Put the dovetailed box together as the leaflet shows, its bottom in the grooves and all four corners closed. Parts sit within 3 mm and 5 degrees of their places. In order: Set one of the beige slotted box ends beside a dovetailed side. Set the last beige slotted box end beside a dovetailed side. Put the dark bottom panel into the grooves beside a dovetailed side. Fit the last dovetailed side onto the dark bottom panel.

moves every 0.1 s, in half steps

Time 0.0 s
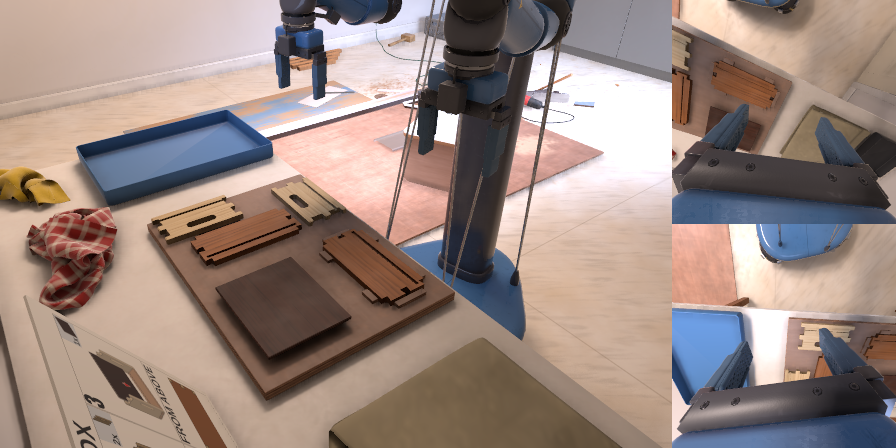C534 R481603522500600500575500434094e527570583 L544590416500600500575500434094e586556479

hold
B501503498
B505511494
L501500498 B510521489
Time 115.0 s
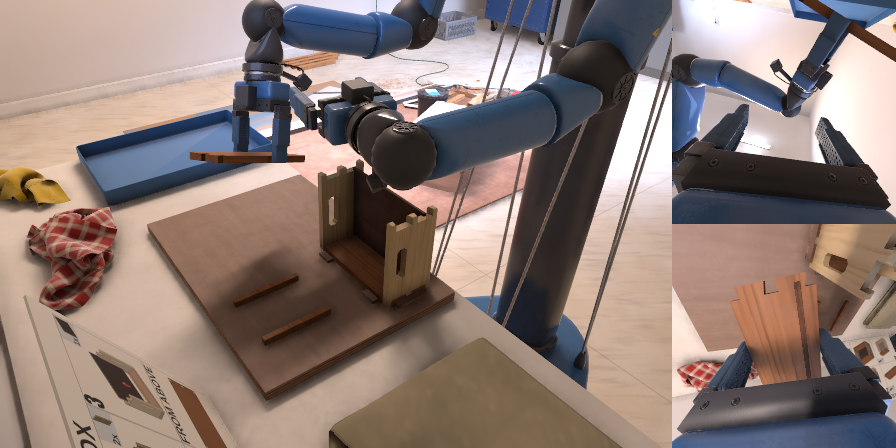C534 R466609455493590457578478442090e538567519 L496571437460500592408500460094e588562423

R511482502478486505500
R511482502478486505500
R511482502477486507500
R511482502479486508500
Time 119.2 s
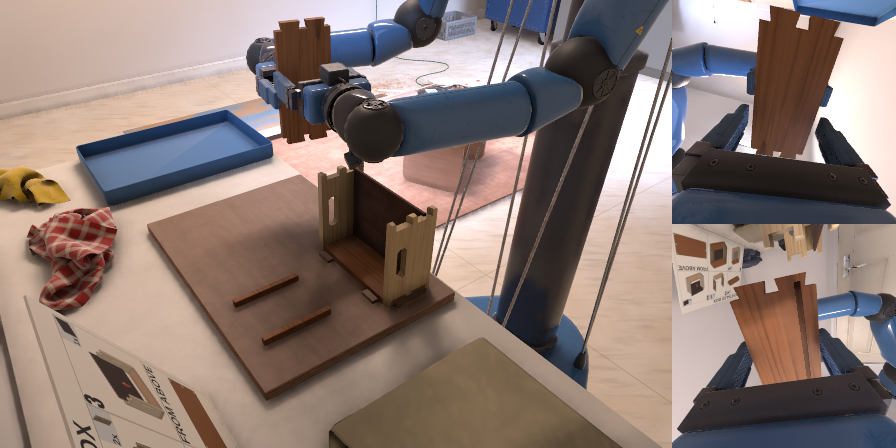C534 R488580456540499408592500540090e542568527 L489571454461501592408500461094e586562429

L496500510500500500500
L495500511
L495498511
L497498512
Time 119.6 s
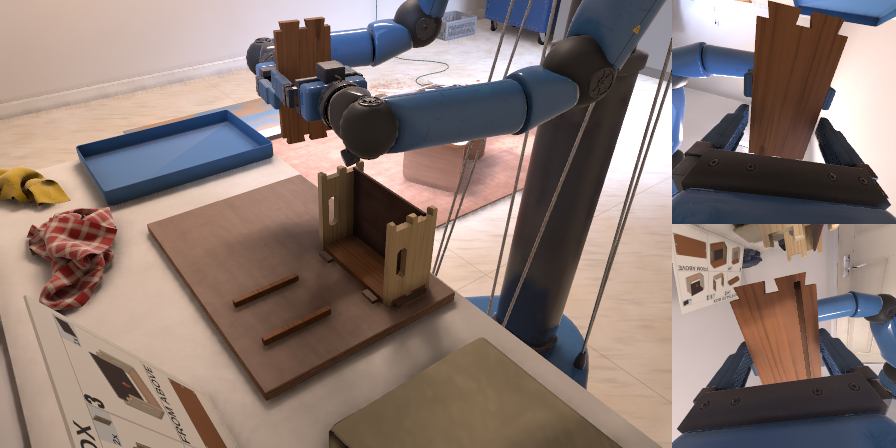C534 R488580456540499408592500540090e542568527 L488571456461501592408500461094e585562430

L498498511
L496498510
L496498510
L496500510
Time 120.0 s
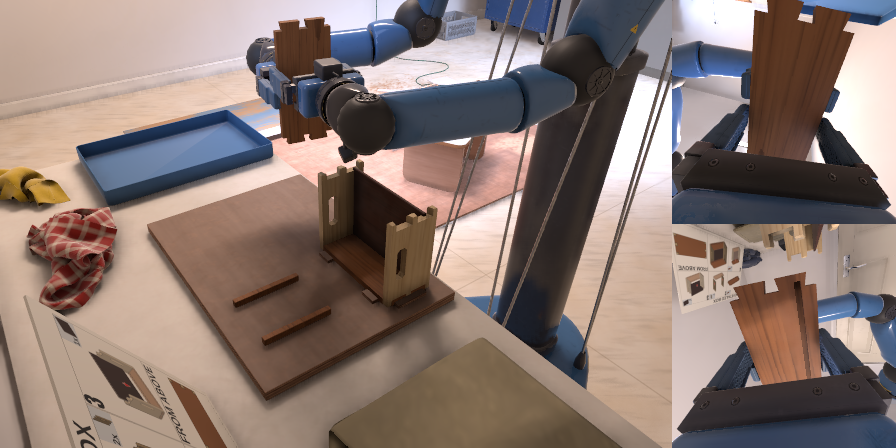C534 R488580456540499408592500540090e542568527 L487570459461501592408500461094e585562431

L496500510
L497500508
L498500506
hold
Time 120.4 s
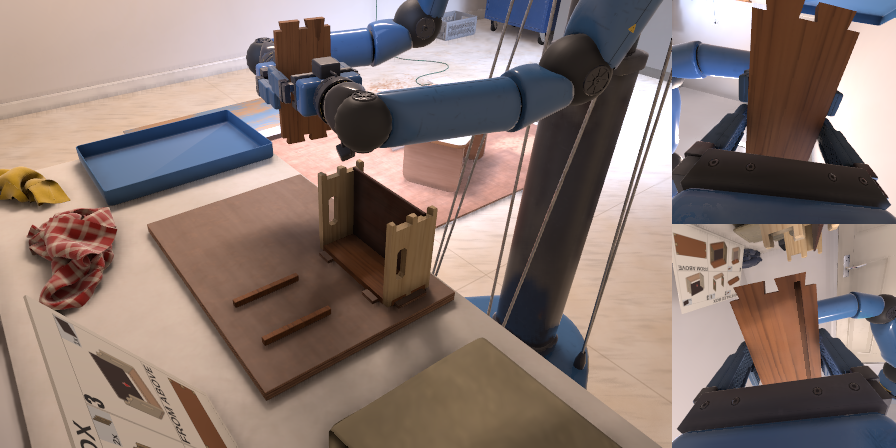C534 R488580456540499408592500540090e542568527 L486571460461501592408500461094e585562431

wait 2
L500498500500500500460
L500498500500500500460
L500498500500500500460
L500500500500500500460
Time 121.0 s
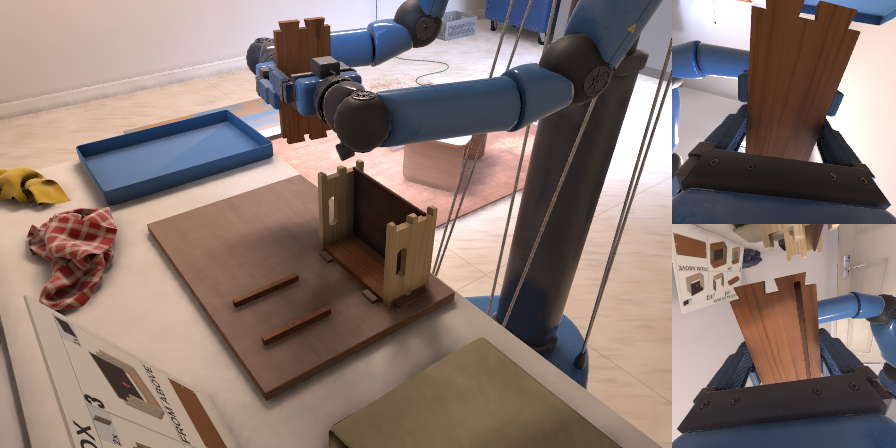C534 R488580456540499408592500540090e542568527 L486571460461501592408500461089e585562431

L500500500500500500490
L502500501500500500490
L502500501500500500490
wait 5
R501498498500500500514
hold
hold
hold
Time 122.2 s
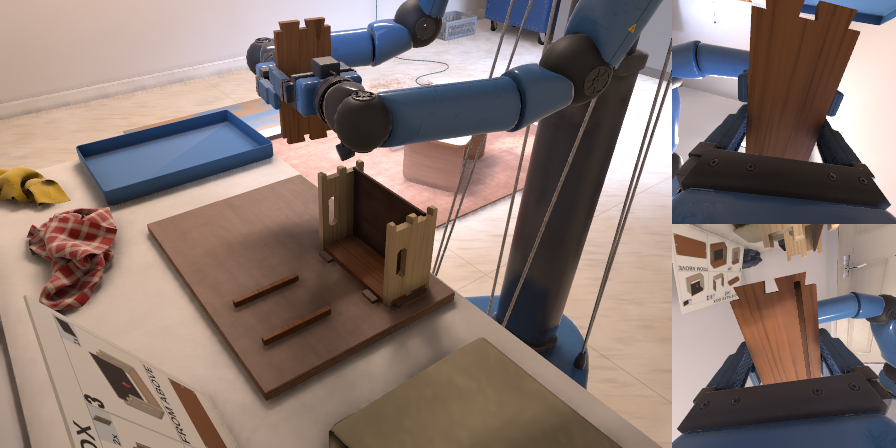C534 R488580456540499408592500540094e542568527 L486571460461501592408500461089e585562431

L500498500
hold
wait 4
R500500504
R496500510
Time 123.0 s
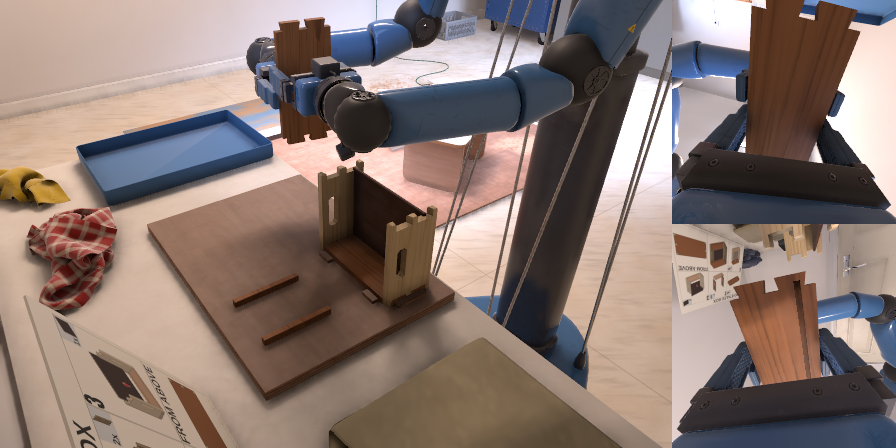C534 R488580456540499408592499540094e542568527 L486571460461501592408500461089e585562431

R495500516
R492502521
R491502525
R491500525
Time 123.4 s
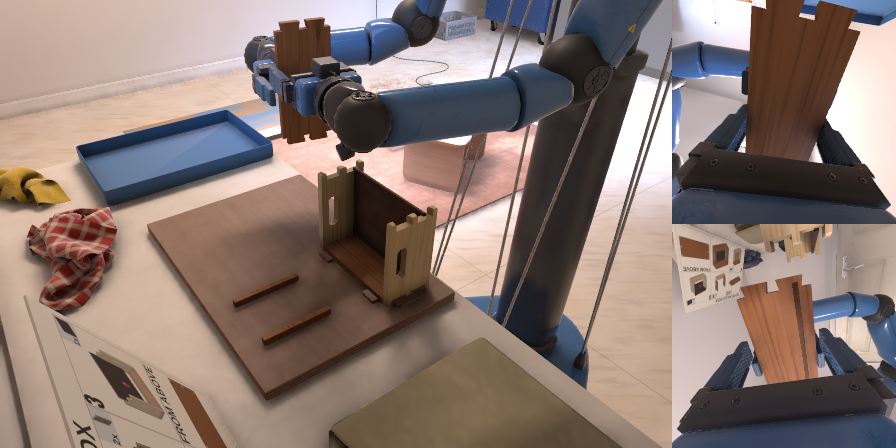C534 R486581461539499408592500539094e541568528 L486571460461501592408500461089e585562431

R492500521 L503500499498500499500
R495500516 L503500499497500498500
R498500511 L505502496493498496500
R501500506502500501500 L509504494487498494500
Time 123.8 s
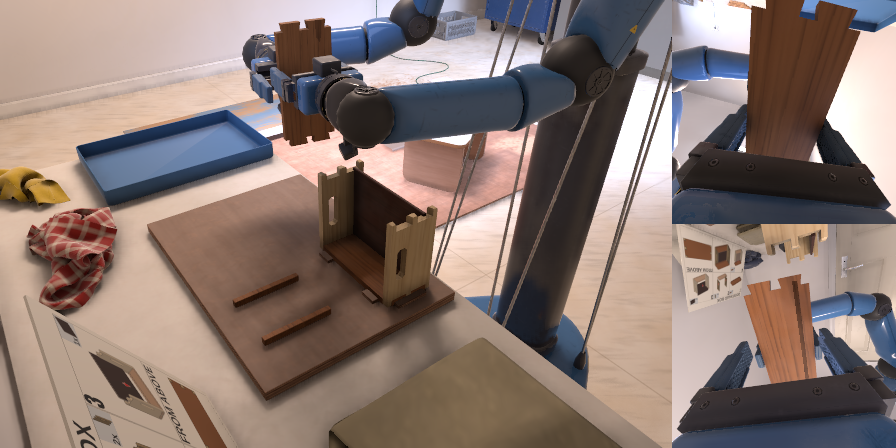C534 R484581464539499408592500539094e540568529 L487571460460506591408501460089e586562431

R504502500505502503500 L511504490482498491500
R509504501510502504500 L512506489479498489500
R511506502512502503500 L515508488477498488500
R511508502514504504500 L515508488477498488500
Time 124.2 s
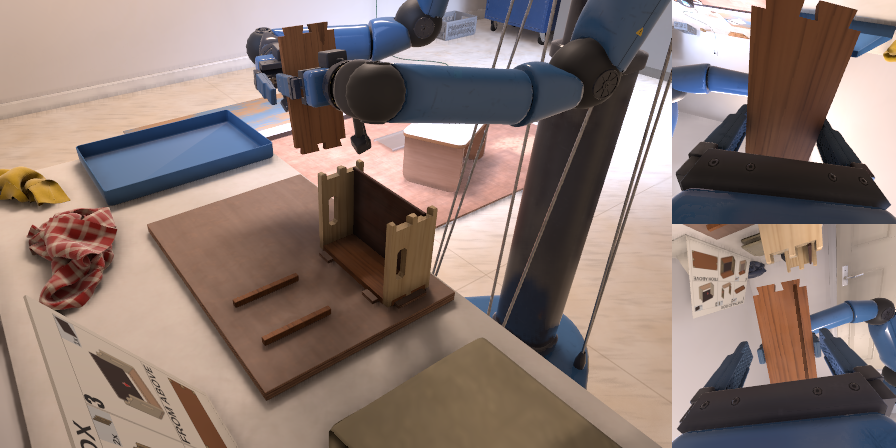C534 R486582465538507408593499538094e542569529 L489573457460524588409502458089e588563432

R512510503514504504500 L515506488477498488500
R513510501514504504500 L516506486478498486500
R513510501516504505500 L514508485478498486500
R515510502516504505500 L514508485477498488500
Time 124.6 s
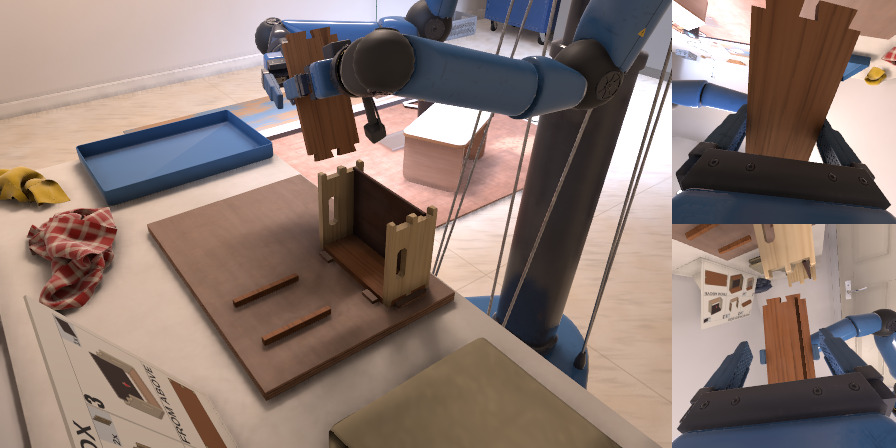C534 R489584465534519408594498535094e548570530 L493575454462543582410504456089e589564432

R512510503514504504500 L516506486477498488500
R512510503514504504500 L516506486477498488500
R512508503516504505500 L516508486477498488500
R511510505516504505500 L517510485475496487500
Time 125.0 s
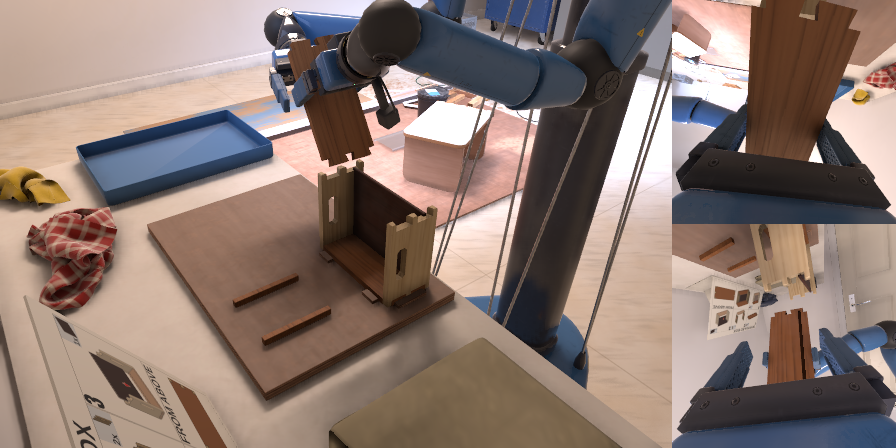C534 R492587466530531410595498531094e552570530 L496577451465561571412504453089e589564432

R511510505514504504500 L517514485475496487500
R513510506514504504500 L519520486477498488500
R514510504516504505500 L519524486477498488500
R512508503516504505500 L517526485477498488500
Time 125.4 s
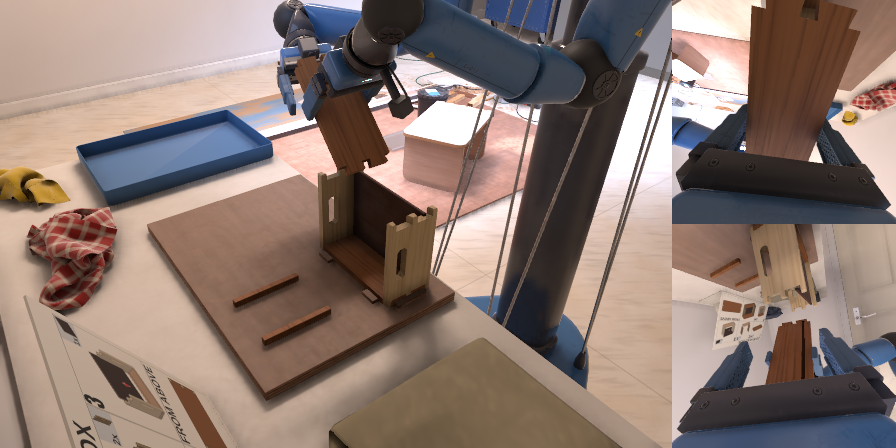C534 R494589467526542413596498528094e557570531 L500582447470576558413504450089e590564434

R511508502516504505500 L515528484478498486500
R511510502516504505500 L516528482478498486500
R511512505514504504500 L516526482477498488500
R513510506514504504500 L518526483475498487500
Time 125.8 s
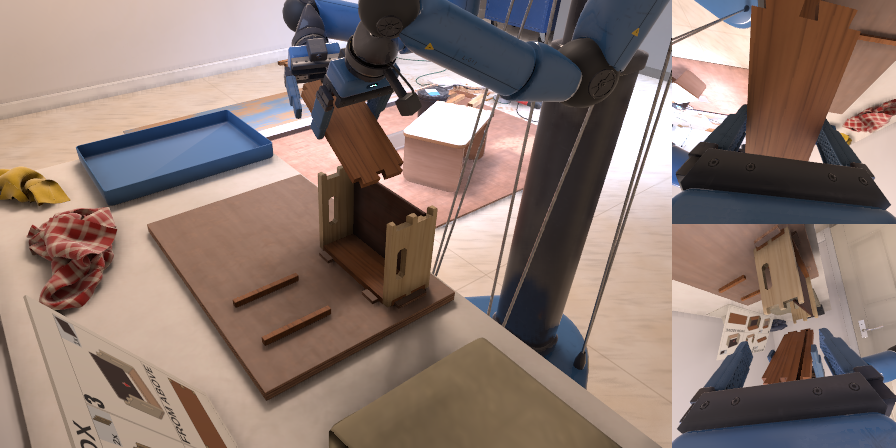C534 R497592468522553418597498524094e561570532 L504588443478587543414504448089e590564435

R513508506516504505500 L518526483475498487500
R513510506516504505500 L518526483477498488500
R511508505513502506500 L519526481477496488500
R508506503511502505500 L519526481477496488500
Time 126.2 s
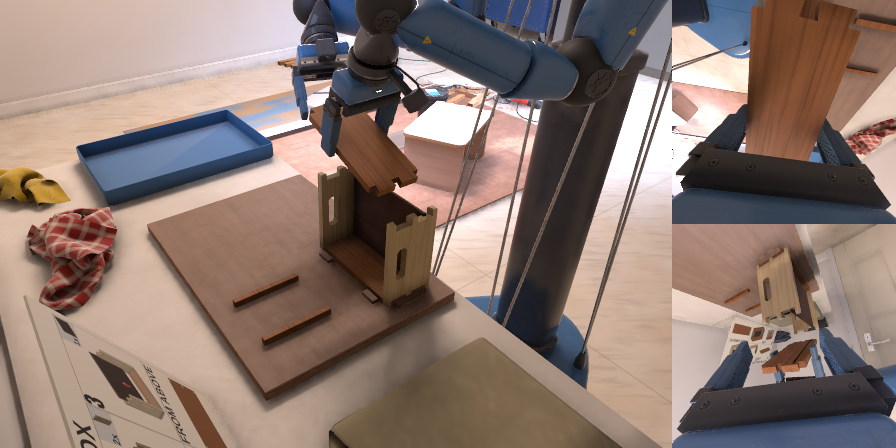C534 R499593469517563424598500522094e565570533 L508594439486596526416503446089e590564437

R506506502511504502500 L518526483477498488500
R506504502506502502500 L517526485475498487500
L518524483475498487500
R501500503502500501500 L517522485477498488500
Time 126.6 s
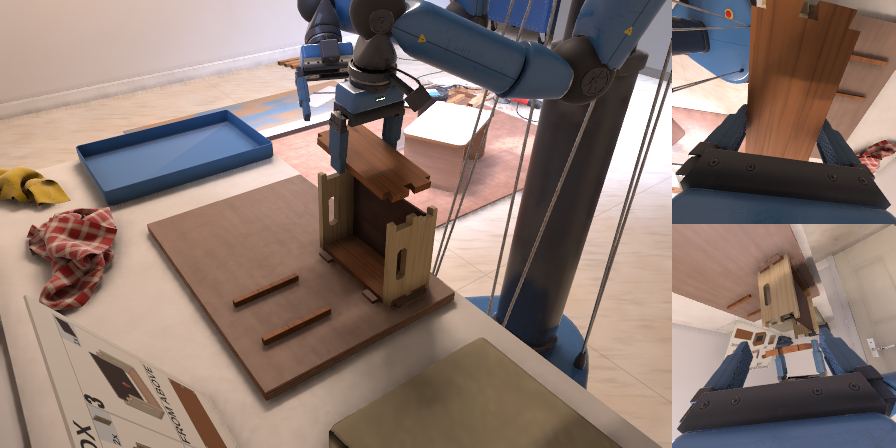C534 R500594469516566426598500521094e567570533 L512600435496600508417501444089e590565439

L513524487483498489500
L510528492488498492500
L505524496
L503518499
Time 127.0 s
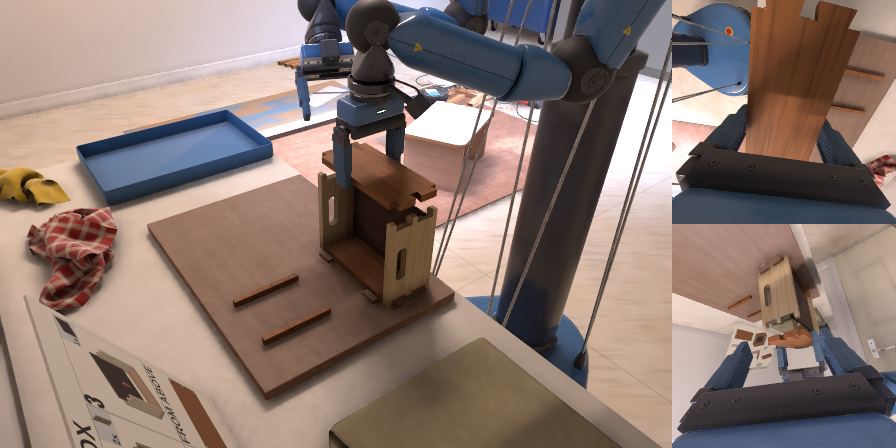C534 R500594469515566427598500521094e567570534 L513606434500600501418500443089e591565440

L500510500
hold
hold
hold
L500498500498500499500
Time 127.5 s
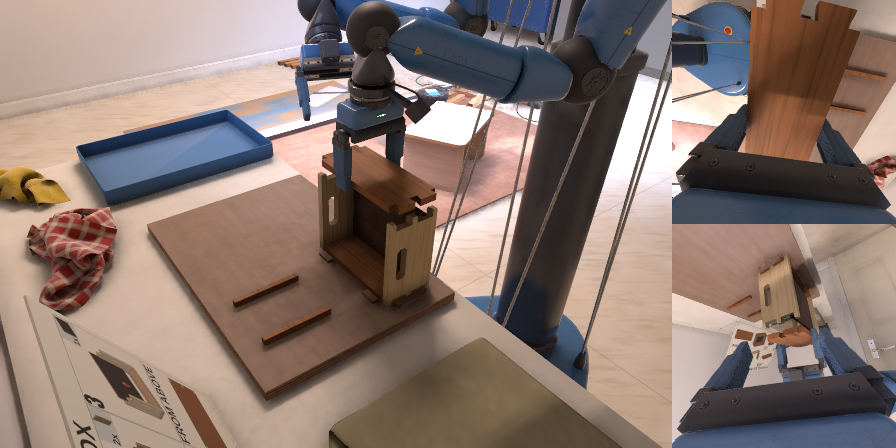C534 R500594469515566427598500521094e567570533 L513607434500600501418500443089e591565440

hold
L500502500
L500504500
L500506500
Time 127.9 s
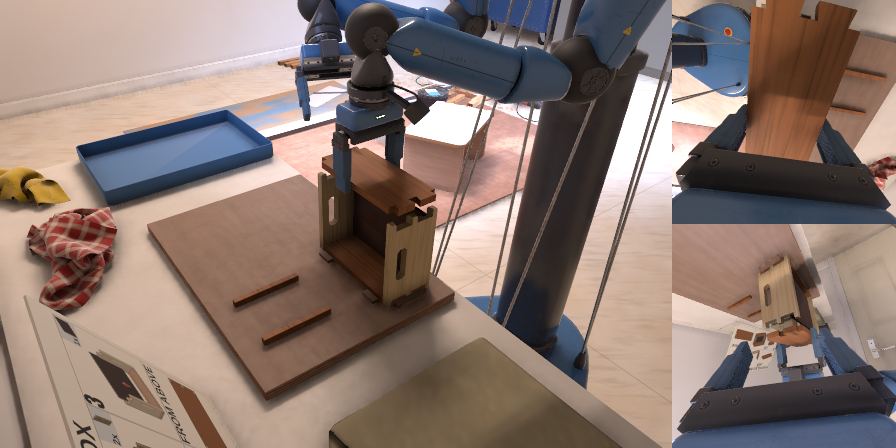C534 R500594469515566427598500521094e567570533 L513608434500600500418500443089e591565440

L500508500
L498510499
L498510499
L500508500
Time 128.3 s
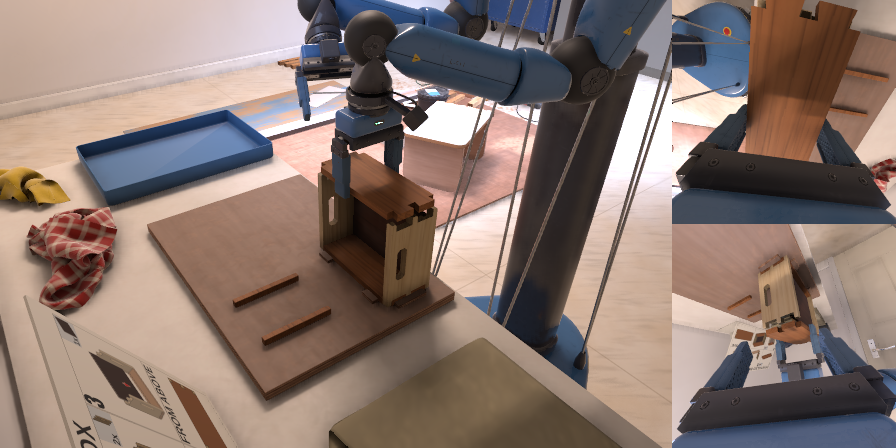C534 R500594469515566427598500521094e567570533 L513610434500600500418500443089e591565440

L500506500
hold
hold
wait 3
L502496501
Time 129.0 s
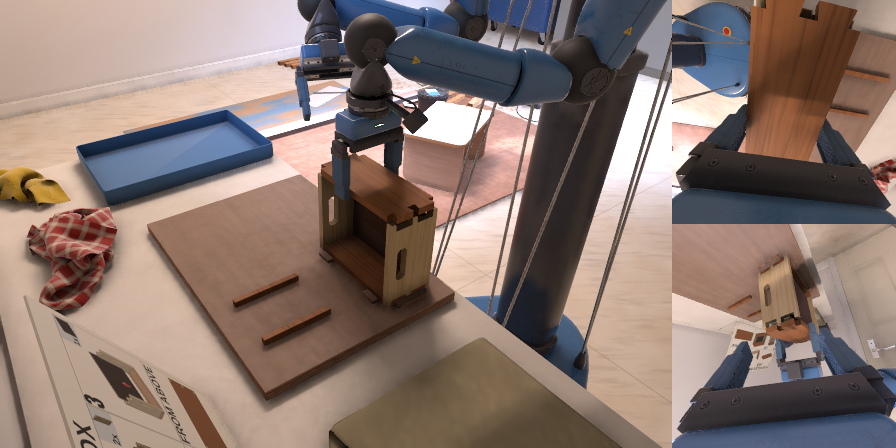C534 R500594469515566427598500521094e567570533 L513611434500600500418500443089e591565440

hold
hold
hold
L500500500
hold
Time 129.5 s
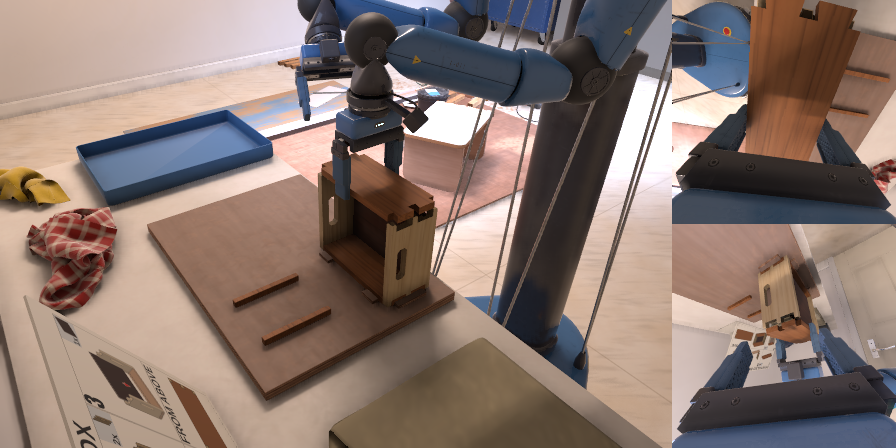C534 R500594469515566427598500521094e567570533 L513611434500600500418500443089e591565440

L500500500
hold
L500502500
L502502501
L502502501
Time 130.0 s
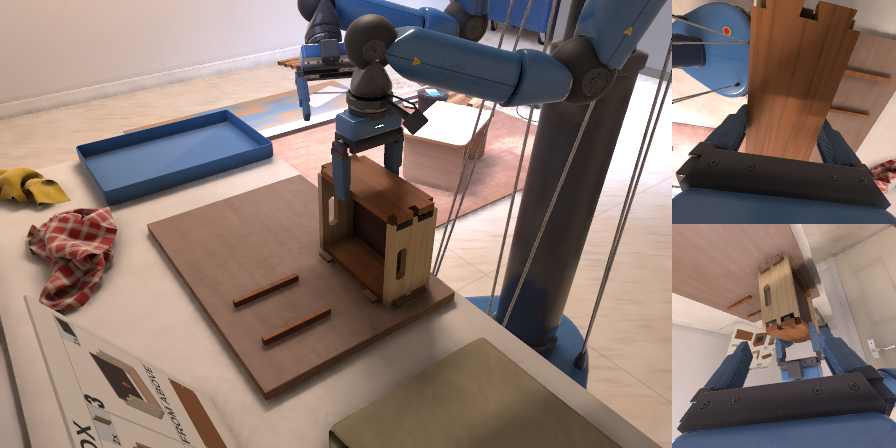C534 R500594469515566427598500521094e567570533 L513611434500600500418500443089e591565441

L501502503
L499502502
L500502500
L501502498
